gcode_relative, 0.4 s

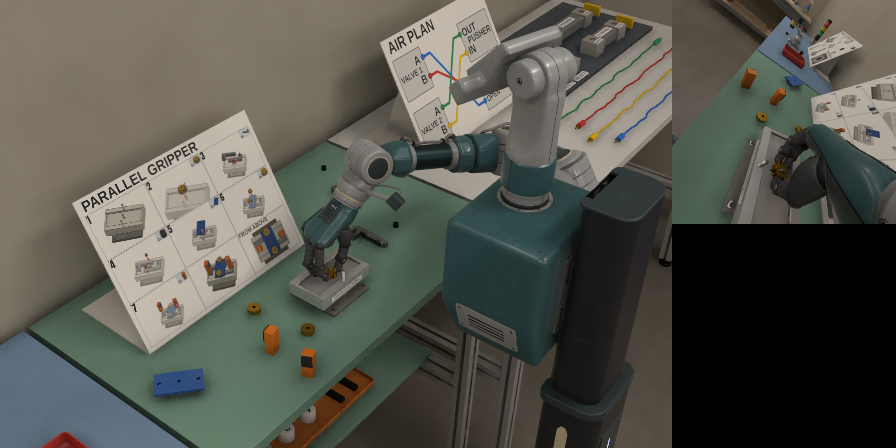R 440 -20 55, 0 0 -100, 24 97 0, 18, tips 15 28 124, 24 61 125, 6 61 125, -10 43 56, -22 42 51. Base. Camera -443 1046 1162, 51 -63 -59, -78 -63 0

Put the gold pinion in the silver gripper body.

G91 G1 X0.0 Y0.0 Z0.0 A0.0 B0.0 C0.0 S25.5
M100 (thumb) -0.1 -15.2 3.2
M100 (index) 1.3 9.8 2.1
M100 (middle) 0.1 8.7 2.2
